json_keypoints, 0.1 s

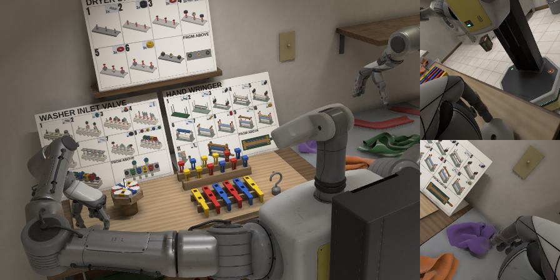R 459 -512 251, 0 0 -100, 100 0 0, 104, tips 9 -10 133, 25 112 135, 7 113 135, -11 113 131. L 551 427 47, 0 0 -100, 56 83 0, 33, tips 13 -16 134, 17 -81 135, 7 -49 68, -11 -46 60. Base. Camera -627 596 826, 82 -39 -42, -46 -89 -8
{"right": {"points": [459.5, -512.3, 370.8, 397.5, -512.3, 250.9, 521.2, -512.2, 250.7], "thumb": [8.8, -9.9, 133.1], "index": [24.9, 112.3, 134.9], "middle": [6.5, 112.7, 135.3], "ring": [-11.4, 113.1, 131.3]}, "left": {"points": [550.8, 427.6, 167.4, 565.9, 449.0, 47.4, 536.3, 405.3, 47.5], "thumb": [12.8, -15.6, 134.0], "index": [16.6, -80.7, 135.2], "middle": [6.9, -48.6, 67.6], "ring": [-10.8, -46.5, 60.0]}, "base": [0.0, 0.0, 0.000]}

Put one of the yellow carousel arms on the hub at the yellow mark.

{"right": {"points": [460.1, -512.1, 370.7, 397.9, -512.0, 250.9, 521.6, -512.0, 250.6]}, "left": {"points": [550.2, 436.2, 154.5, 560.7, 451.8, 34.5, 539.7, 421.0, 34.5], "thumb": [13.9, -27.8, 132.4], "index": [17.0, -69.5, 133.7], "ring": [-10.8, -45.7, 60.1]}, "base": [0.2, 0.0, 0.000]}
